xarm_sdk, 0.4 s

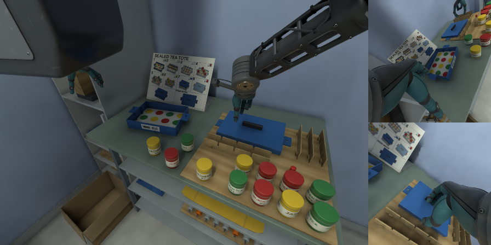R 325 -396 171, 0 0 -100, 98 -21 0, 43, tips 15 19 125, 23 77 126, 7 76 125, -10 40 66. L 303 246 244, 0 0 -100, -71 71 0, 96, tips 15 12 123, 21 -106 124, 4 -106 125, -13 -107 122. Base. Camera -242 -350 532, 77 23 -59, 26 -97 -5
right.set_servo_cartesian([324.6, -396.4, 170.6, -180.0, -0.2, 78.0])
right.set_gripper_position(377)
right.move_thumb(15.4, 18.7, 124.7)
right.move_index(23.4, 76.7, 125.8)
right.move_middle(6.6, 75.7, 125.3)
right.move_ring(-10.0, 40.3, 66.0)
left.set_servo_cartesian([303.1, 246.0, 243.8, 179.9, 0.1, -134.9])
left.set_gripper_position(850)
left.move_thumb(15.1, 12.0, 123.1)
left.move_index(21.1, -105.7, 124.2)
left.move_middle(4.0, -106.2, 125.3)
left.move_ring(-12.5, -106.9, 121.5)
base.move(0.0, 0.0, 0.0)

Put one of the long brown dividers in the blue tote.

right.set_servo_cartesian([310.7, -393.0, 99.6, -180.0, -0.3, 75.1])
right.set_gripper_position(117)
right.move_thumb(15.7, 33.5, 122.6)
right.move_index(22.9, 64.5, 124.7)
right.move_middle(6.4, 64.5, 123.9)
right.move_ring(-10.0, 40.3, 64.5)
